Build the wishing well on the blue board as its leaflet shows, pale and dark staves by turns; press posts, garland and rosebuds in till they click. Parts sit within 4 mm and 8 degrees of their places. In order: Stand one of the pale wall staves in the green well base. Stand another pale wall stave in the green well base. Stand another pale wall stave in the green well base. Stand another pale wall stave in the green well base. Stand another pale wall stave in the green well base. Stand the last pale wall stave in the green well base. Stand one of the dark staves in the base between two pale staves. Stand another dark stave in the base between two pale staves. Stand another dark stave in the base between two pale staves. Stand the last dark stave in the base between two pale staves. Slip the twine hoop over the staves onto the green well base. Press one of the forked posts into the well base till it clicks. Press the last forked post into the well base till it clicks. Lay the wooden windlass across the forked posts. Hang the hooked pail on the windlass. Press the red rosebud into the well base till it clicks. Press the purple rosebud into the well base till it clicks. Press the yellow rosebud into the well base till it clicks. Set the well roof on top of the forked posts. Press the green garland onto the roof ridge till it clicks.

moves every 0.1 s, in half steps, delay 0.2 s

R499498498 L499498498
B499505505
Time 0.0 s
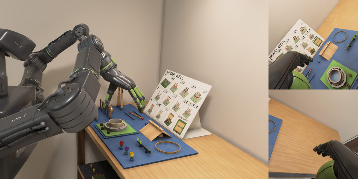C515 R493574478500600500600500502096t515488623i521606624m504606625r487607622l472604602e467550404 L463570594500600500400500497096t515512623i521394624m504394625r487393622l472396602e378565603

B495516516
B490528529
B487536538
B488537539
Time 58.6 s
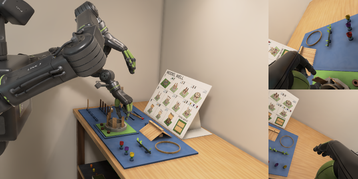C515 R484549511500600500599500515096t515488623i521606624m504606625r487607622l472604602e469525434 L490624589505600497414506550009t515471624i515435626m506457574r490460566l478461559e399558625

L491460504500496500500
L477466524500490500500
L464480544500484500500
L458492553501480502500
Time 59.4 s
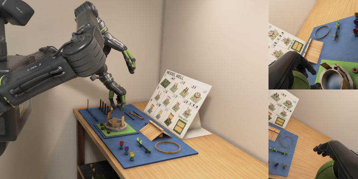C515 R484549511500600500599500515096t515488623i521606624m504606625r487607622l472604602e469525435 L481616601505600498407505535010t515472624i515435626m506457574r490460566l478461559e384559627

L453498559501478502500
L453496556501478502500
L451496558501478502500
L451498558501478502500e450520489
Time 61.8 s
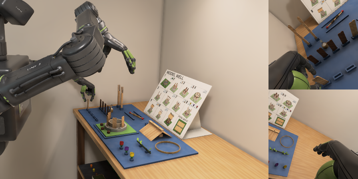C515 R484549511500600500599500515096t515488623i521606624m504606625r487607622l472604602e469525434 L435627662500600500410500457010t515472624i515435626m506457574r490460566l478461559e346571618

hold
Lt500496501i500507500
hold
Lt500495500i501507499
Lt500494500i501507500
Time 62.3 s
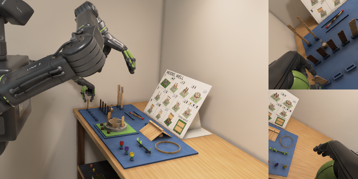C515 R484549511500600500599500515096t515488623i521606624m504606625r487607622l472604602e469525434 L435627662500600500410500457007t515470625i515438626m506457574r490460566l478461559e346571619

Lt500494500i501506500
Lt500495500i501506500
Lt500494500
hold
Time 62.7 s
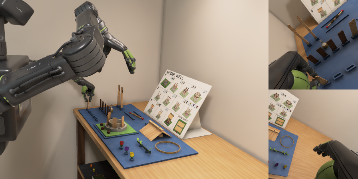C515 R484549511500600500599500515096t515488623i521606624m504606625r487607622l472604602e469525434 L435627662500600500410500457000t515463625i517446626m506457574r490460566l478461559e346571619

Lt500494498i500506498m500500499r500500499
Lt501493497i501507498m501500497r500500497l501500497
hold
L499496498m500500497r500500497
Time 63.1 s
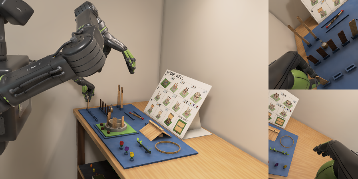C515 R484549511500600500599500515096t515488623i521606624m504606625r487607622l472604602e469525434 L435627662500600500410500457000t515462625i517449626m506457574r490460565l478461559e346571619

L501488497m500500497r500500497l500499498
L501478497
L498468497t500493498m500500497r500499498l500499498
L498456497
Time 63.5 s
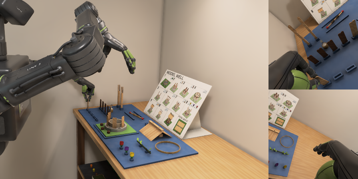C515 R484549511500600500599500515096t515488623i521606624m504606625r487607622l472604602e469525434 L435626662500600500410500457000t515462625i517449625m506457569r490460561l479460555e346571619

L498442497e500504500
L498430497t501493498m500499499r500499499e504504502
L503426493
L512430485500498500500
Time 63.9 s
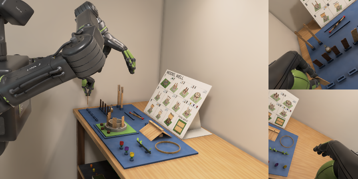C515 R484549511500600500599500515096t515488623i521606624m504606625r487607622l472604602e469525434 L435616662500600500410500457000t515462625i517449625m506457567r490459560l478460554e345571618

L529450467
L544474450502498499500
L551490443
L553496442502498499500
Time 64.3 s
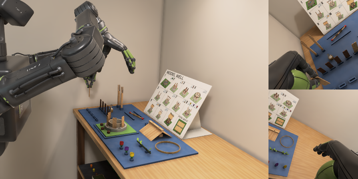C515 R484548511500600500599500515096t515488623i521606624m504606625r487607622l472604602e469525434 L438604659501600500410501456000t515462625i517449625m506456566r490459559l478460554e348570620

L550498441
L549498440499498498500
L551498439499498498500
L552498440501498497500
